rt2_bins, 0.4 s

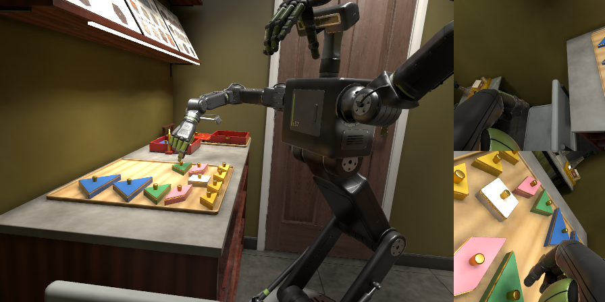R 446 -294 922, 22 -13 -97, 50 87 0, 13, tips 15 27 125, 15 66 126, 6 44 74, -10 40 66, -21 39 60. L 342 254 1276, 0 0 -100, -100 0 0, 96, tips 15 12 123, 21 -106 124, 4 -106 125, -13 -107 122, -28 -104 102. Base. Camera 705 789 1196, -38 -90 -22, -93 38 4

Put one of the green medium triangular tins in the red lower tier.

0 128 128 116 128 128 128 219 128 128 128 128 128 128 128 128 128 128 128 128 128 128 128 128 128 128 128 128 128 0 128 128 128 128 128 128 128 128 128 128 128 128 128 128 128 128 128 128
